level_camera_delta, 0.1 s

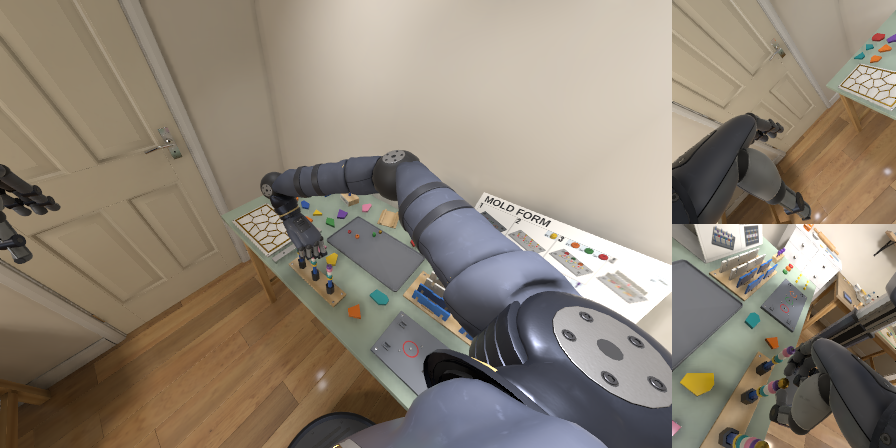R -70 521 423, 0 100 0, 72 0 -69, 10, tips 17 29 106, 17 65 108, 6 43 74, -10 40 66, -22 39 59. L -441 229 235, 0 100 0, 51 0 -86, 96, tips 15 12 123, 21 -106 124, 4 -106 125, -13 -107 122, -28 -104 102. Base. Head -31 44. Camera 668, 0 69 73, 100 0 0

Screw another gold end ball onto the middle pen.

R500500500500500500494t500504500i501495500m500500500r500500499l500500500 L500500500 B500500500 E501500
